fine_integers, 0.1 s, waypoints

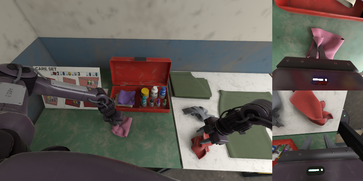R 407 -237 133, -7 24 -97, -96 -26 0, 44. L 391 226 18, 4 -18 -98, 25 -95 18, 7. Base. Head 17 52. Camera 128 22 758, 59 18 -79, 30 -96 0
40678,-23737,13303,-23617,18050,3068,4373,39118,22561,1802,29352,3837,320,652,0,0,0,2995,9019

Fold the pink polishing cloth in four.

40678,-23710,13317,-23610,18045,3073,4373,39136,22464,1831,29013,3792,388,2153,29,10,3,3006,9015
